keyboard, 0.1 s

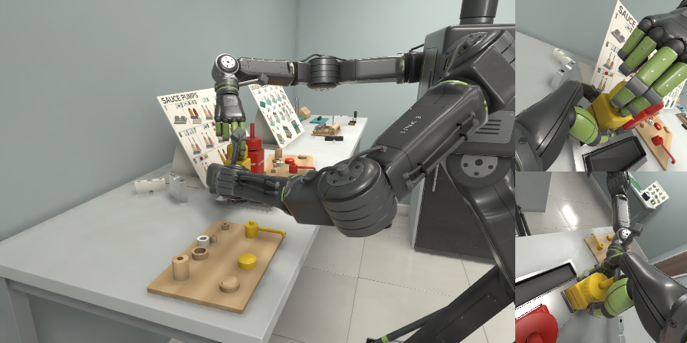R -54 225 901, 0 100 0, 19 0 -98, 62, tips 15 7 125, 23 85 126, 6 84 126, -10 40 66, -21 39 60. L -57 295 895, 42 32 85, 90 -3 -44, 51, tips 15 -14 124, 24 -80 125, 6 -80 126, -10 -43 56, -22 -42 51. Base. Camera 372, 0 31 95, 100 0 0

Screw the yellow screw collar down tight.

R> x5 thumb 0 3 0 index 0 -3 0 middle 0 -4 0 L> x14
